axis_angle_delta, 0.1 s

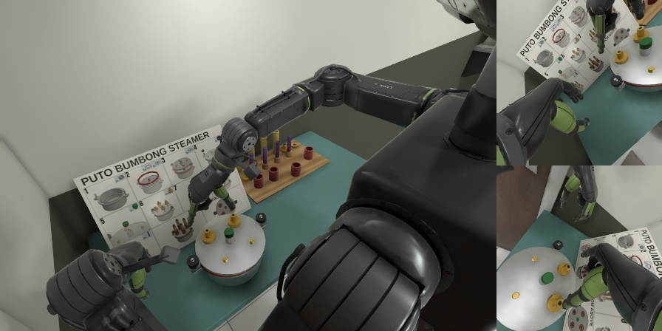R 414 167 979, 0 0 -100, 27 96 0, 71, tips 15 -11 123, 16 105 124, 6 45 81, -10 40 66, -22 39 59. L 369 369 972, 0 0 -100, -93 36 0, 41, tips 15 -19 124, 23 -75 125, 6 -75 125, -10 -40 66, -22 -39 60. Base. Camera 11 356 1470, 61 -49 -62, -66 -75 -6

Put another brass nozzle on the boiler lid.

right gripper: 7.2; thumb: 0.0 -0.1 0.0; index: -0.1 0.1 0.0; middle: 0.0 -0.1 -0.6; ring: 0.0 0.0 0.0; little: 0.1 -0.1 0.1
left position: 0.0 0.0 0.0; rotation: 1.00 -0.06 0.05 0.1; gripper: 4.1; thumb: 0.0 0.0 0.0; index: 0.0 0.1 0.0; middle: 0.0 0.0 0.0; ring: 0.0 0.0 0.0; little: 0.0 0.1 0.0
base: 0.0 0.0 0.0
